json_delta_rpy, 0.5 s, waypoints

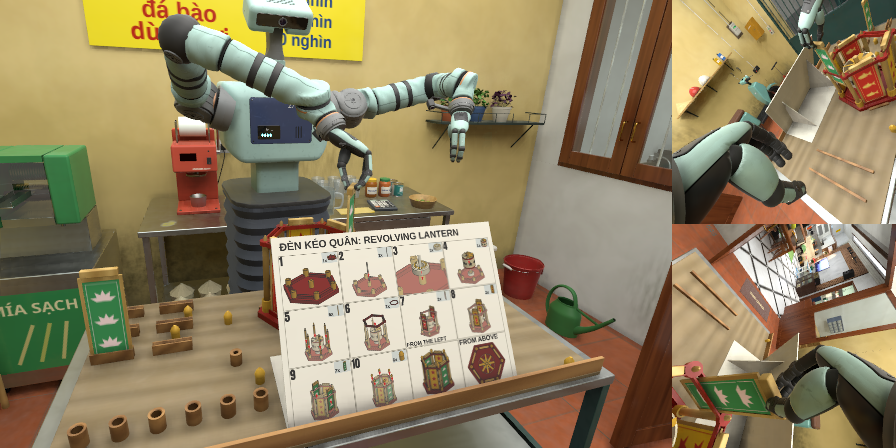R 518 29 320, 36 -19 -91, 54 84 3, 7, tips 13 28 104, 17 47 105, 3 47 106. L 410 367 350, 0 0 -100, -87 50 0, 29, tips 12 -19 104, 17 -60 106, 3 -60 105. Base. Camera 1237 -321 510, -87 38 -33, 39 92 3

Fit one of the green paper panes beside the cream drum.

{"right": {"position": {"x": -0.7, "y": 0.5, "z": -13.5}, "grip": 0.00, "thumb": {"thumb_x": 1.4, "thumb_y": 12.0, "thumb_z": -3.9}, "index": {"index_x": -0.4, "index_y": -7.8, "index_z": -2.8}, "middle": {"middle_x": -0.3, "middle_y": -4.7, "middle_z": -2.2}}, "left": {"position": {"x": -0.2, "y": 0.2, "z": 0.0}, "rotation": {"roll": 0.0, "pitch": 0.1, "yaw": 0.0}, "thumb": {"thumb_x": 0.1, "thumb_y": 0.2, "thumb_z": 0.0}, "index": {"index_x": 0.0, "index_y": -0.1, "index_z": 0.0}, "middle": {"middle_x": 0.0, "middle_y": 0.7, "middle_z": -0.1}}, "base": {"forward": 0.1, "left": 0.0, "turn_left": 0.0}}
